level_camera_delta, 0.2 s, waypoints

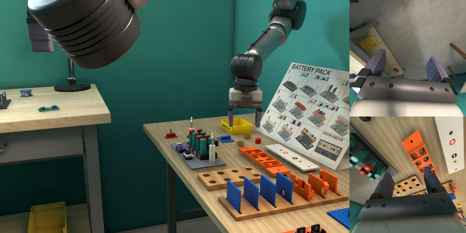R 212 315 1074, 0 100 0, 100 0 -9, 71. L -229 45 714, 0 100 0, -23 0 -97, 94. Base. Camera 439, 0 26 96, 100 1 0

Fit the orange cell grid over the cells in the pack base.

R547546459500459499500 L500500500 B500500500
